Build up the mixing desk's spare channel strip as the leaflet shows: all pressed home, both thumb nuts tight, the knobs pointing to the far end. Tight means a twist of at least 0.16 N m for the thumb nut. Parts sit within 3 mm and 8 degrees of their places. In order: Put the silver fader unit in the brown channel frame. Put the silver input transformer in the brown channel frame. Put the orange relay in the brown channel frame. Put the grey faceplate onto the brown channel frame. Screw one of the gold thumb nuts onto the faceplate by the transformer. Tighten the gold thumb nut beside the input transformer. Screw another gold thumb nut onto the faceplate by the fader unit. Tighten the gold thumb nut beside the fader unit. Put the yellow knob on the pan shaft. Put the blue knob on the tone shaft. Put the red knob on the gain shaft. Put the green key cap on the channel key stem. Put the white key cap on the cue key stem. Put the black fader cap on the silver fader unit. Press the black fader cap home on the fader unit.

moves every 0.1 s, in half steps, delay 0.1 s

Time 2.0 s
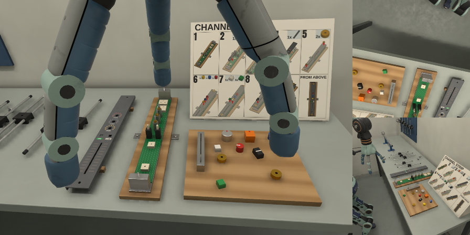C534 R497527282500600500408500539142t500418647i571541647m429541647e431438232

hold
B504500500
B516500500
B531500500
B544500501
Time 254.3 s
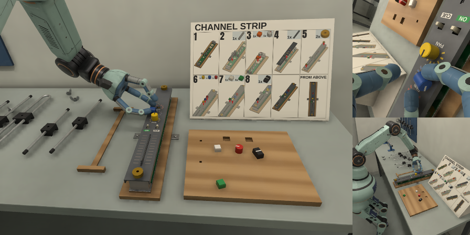C534 R477586388585547475455588513029t500477647i519511647m481512646e436491348

R502506499
R502504499
hold
hold
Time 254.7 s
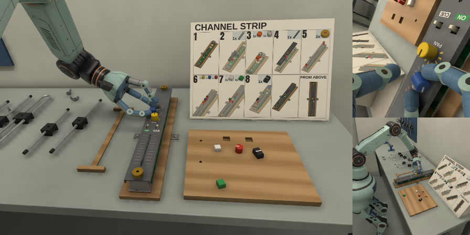C534 R477588387585547475455588513029t500477647i519511647m481512646e436492348

hold
hold
R500502500
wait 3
Ri498499501m502498501
hold
hold
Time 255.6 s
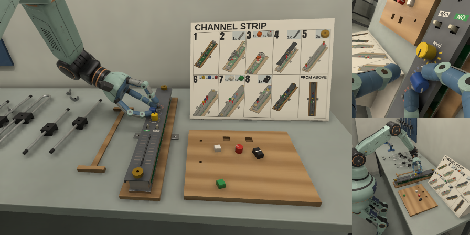C534 R477588387585547475455588513028t500477647i519511647m481511647e436492348

Ri497498500m503498500
Ri496498499m503498500
Ri496498499m504498499
hold
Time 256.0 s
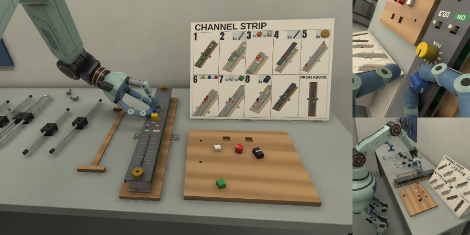C534 R477588387585547475455588513024t500477647i516509647m483509647e436492348

Ri496498499m505499499
Ri495498498m506499498
hold
Ri494498498m507500498
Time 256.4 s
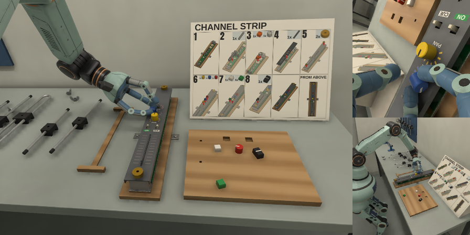C534 R477588387585547475455588513022t500477647i515508647m485508647e436492348

Ri493499497m507500497
Ri493500497
R500498500
R500496500
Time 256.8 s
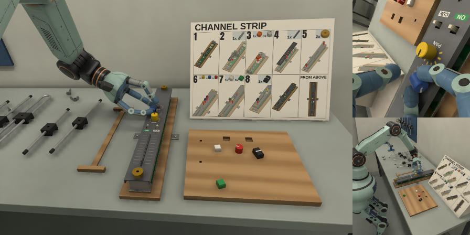C534 R477588387585547475455588513021t500477647i515508647m485508647e436492348

R500496500
R497496499
R498494501
R498494501
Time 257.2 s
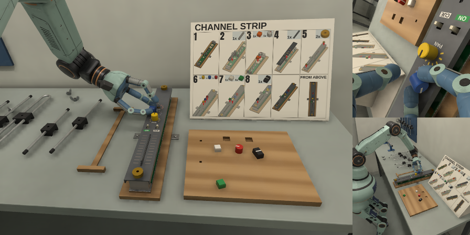C534 R477587387585547475455588513022t500477647i515508647m485508647e436491348

R500496500
hold
hold
hold
R498484501504500511500
